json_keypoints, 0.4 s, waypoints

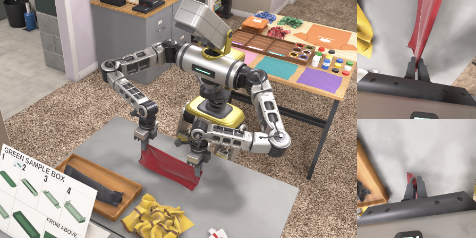R 402 -87 906, 0 -9 -100, -100 -8 0, 6. L 388 182 906, -1 8 -100, -100 -8 0, 8. Base. Camera 1328 688 1952, -67 -44 -59, -58 81 5
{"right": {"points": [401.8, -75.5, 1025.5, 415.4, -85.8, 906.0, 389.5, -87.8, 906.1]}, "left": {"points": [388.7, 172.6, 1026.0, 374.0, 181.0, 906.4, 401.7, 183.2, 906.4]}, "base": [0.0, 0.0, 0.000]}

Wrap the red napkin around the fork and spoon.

{"right": {"points": [401.7, -69.0, 1025.0, 414.7, -87.2, 906.6, 391.6, -88.9, 906.6]}, "left": {"points": [389.6, 165.0, 1024.9, 374.0, 182.2, 906.3, 402.2, 184.4, 906.3]}, "base": [-0.1, 0.0, 0.000]}
